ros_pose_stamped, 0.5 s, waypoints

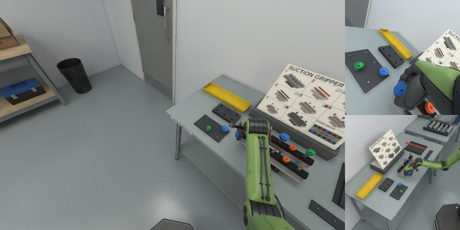R 593 -262 980, -1 -1 -100, 95 -32 0, 30, tips 17 23 124, 25 68 125, 7 69 125, -10 44 55. Base. Camera 128 13 1597, 66 11 -74, 17 -99 0
pose: {position: {x: 0.5932, y: -0.2617, z: 0.9803}, orientation: {x: 0.811, y: 0.584, z: -0.004, w: 0.001}}
gripper: {position: 0.0302}
thumb: {thumb_x: 0.0169, thumb_y: 0.0234, thumb_z: 0.1242}
index: {index_x: 0.0251, index_y: 0.0684, index_z: 0.1255}
middle: {middle_x: 0.0071, middle_y: 0.0688, middle_z: 0.1252}
ring: {ring_x: -0.0102, ring_y: 0.0436, ring_z: 0.0553}
base: {forward: 0.0000, left: 0.0000, turn_left: 0.000}

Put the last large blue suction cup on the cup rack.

pose: {position: {x: 0.6398, y: -0.1853, z: 0.9176}, orientation: {x: 0.732, y: 0.681, z: -0.003, w: 0.001}}
gripper: {position: 0.0155}
thumb: {thumb_x: 0.0209, thumb_y: 0.0577, thumb_z: 0.1111}
index: {index_x: 0.0217, index_y: 0.0491, index_z: 0.1194}
middle: {middle_x: 0.0060, middle_y: 0.0515, middle_z: 0.1182}
ring: {ring_x: -0.0102, ring_y: 0.0437, ring_z: 0.0553}
base: {forward: -0.0002, left: 0.0000, turn_left: 0.000}
